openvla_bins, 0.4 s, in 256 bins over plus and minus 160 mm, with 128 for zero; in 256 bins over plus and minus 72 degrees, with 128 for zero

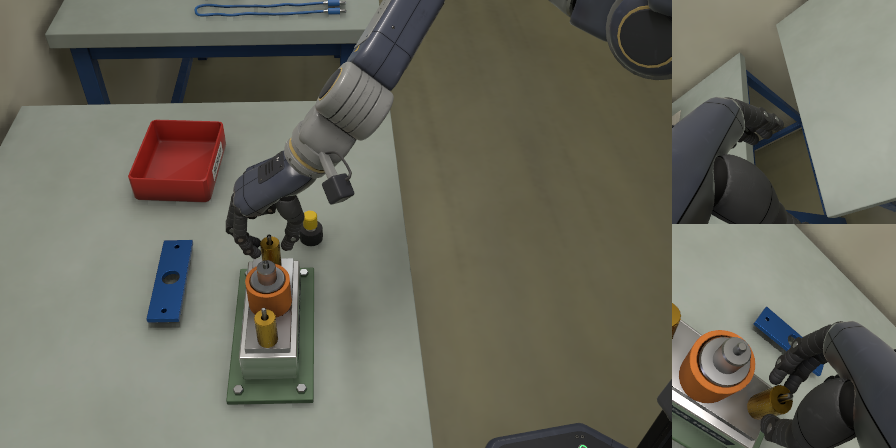R -88 26 878, 2 70 72, -100 8 -5, 26, tips 15 25 125, 24 66 125, 6 66 125, -10 42 59, -22 40 54. L 119 283 399, 1 70 71, 98 -13 12, 96, tips 15 12 123, 21 -106 124, 4 -106 125, -13 -107 122, -28 -104 102. Base. Camera 760, -1 -70 -71

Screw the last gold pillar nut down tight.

128 128 128 128 95 95 68 128 128 128 128 128 128 128 128 128 128 128 132 128 127 132 128 128 128 128 128 128 255 128 128 128 128 128 128 128 128 128 128 128 128 128 128 128 128 128 128
